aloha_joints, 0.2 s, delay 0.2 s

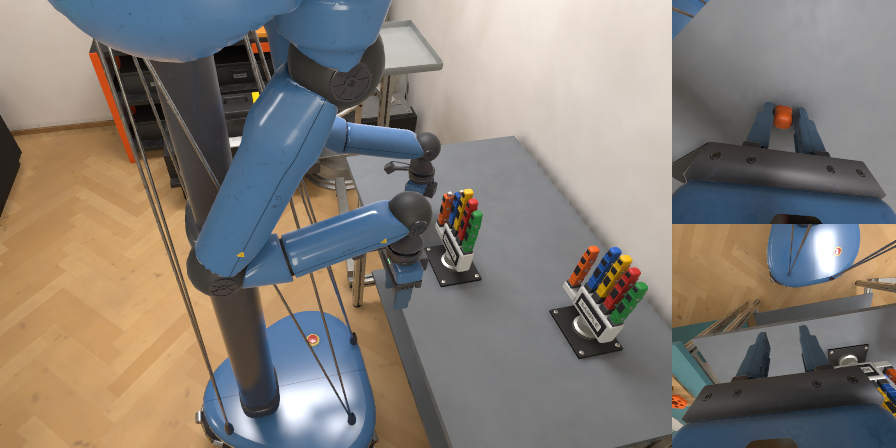R joints -5 -37 138 0 -100 5, 210 -205 988, 0 0 -100, 0 100 0, 43. L joints -7 -3 81 0 -79 -36, 403 178 816, 0 0 -100, 68 73 0, 32. Torso joints 838. Base. Camera -36 -731 1770, 15 68 -72, 98 -22 1
[-0.115, -0.044, 1.415, 0.003, -1.371, -0.634, 0.34, -0.085, -0.647, 2.400, -0.002, -1.751, 0.082, 0.45, 0.838, 0.000, 0.000, 0.000]

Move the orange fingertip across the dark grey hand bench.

[-0.119, -0.046, 1.433, 0.003, -1.387, -0.600, 0.00, -0.085, -0.647, 2.400, -0.002, -1.751, 0.082, 0.45, 0.838, 0.000, 0.000, 0.000]
